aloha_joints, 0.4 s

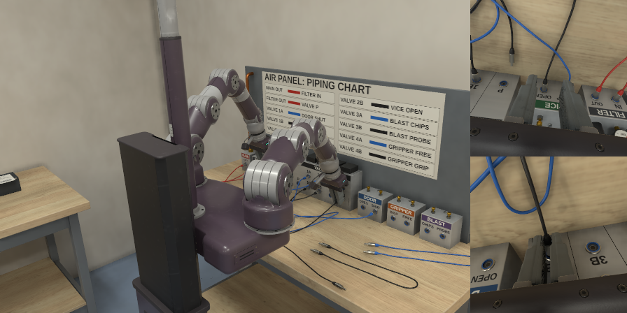R joints -25 74 7 48 -14 34 36, 635 41 49, 34 0 -94, 1 100 1, 11. L joints 22 52 2 83 12 30 -34, 564 370 137, 25 -1 -97, 3 100 0, 32. Torso joints 796. Base. Camera -620 -929 802, 58 74 -34, 77 -63 -6
[0.387, 0.911, 0.039, 1.454, 0.208, 0.516, -0.587, 0.34, -0.428, 1.296, 0.119, 0.836, -0.248, 0.586, 0.622, 0.12, 0.796, 0.000, 0.000, 0.000]

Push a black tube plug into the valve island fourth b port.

[0.385, 0.920, 0.036, 1.442, 0.203, 0.522, -0.581, 0.34, -0.418, 1.373, 0.069, 0.743, -0.234, 0.632, 0.594, 0.00, 0.796, 0.000, 0.000, 0.000]
